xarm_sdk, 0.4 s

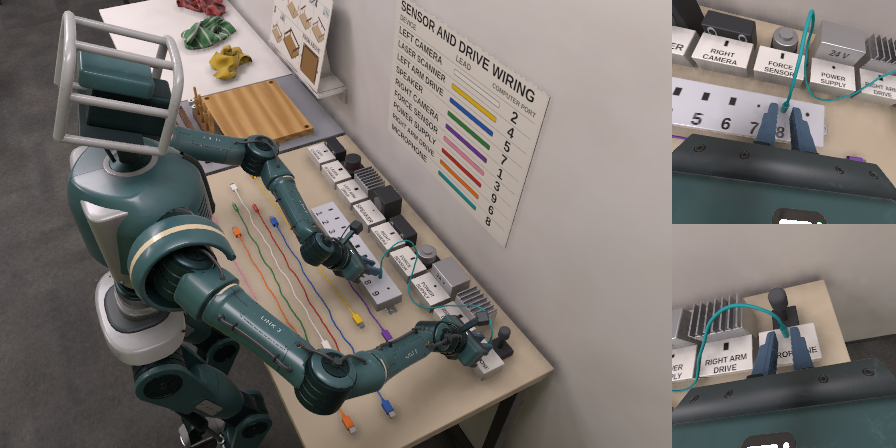R 617 -434 77, 76 1 -65, 1 -100 0, 18. L 506 -123 82, 73 0 -68, -3 -100 -2, 18. Base. Camera -12 -936 1167, 33 64 -70, 89 -46 0
right.set_servo_cartesian([616.5, -433.9, 77.2, 179.8, -49.7, 0.8])
right.set_gripper_position(142)
left.set_servo_cartesian([505.7, -123.4, 81.9, -177.9, -47.3, -3.1])
left.set_gripper_position(137)
base.move(0.0, 0.0, 0.0)

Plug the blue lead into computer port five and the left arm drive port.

right.set_servo_cartesian([571.8, -433.0, 149.7, 171.9, -40.1, 22.6])
left.set_servo_cartesian([476.8, -79.2, 161.9, -162.0, -26.1, -26.2])
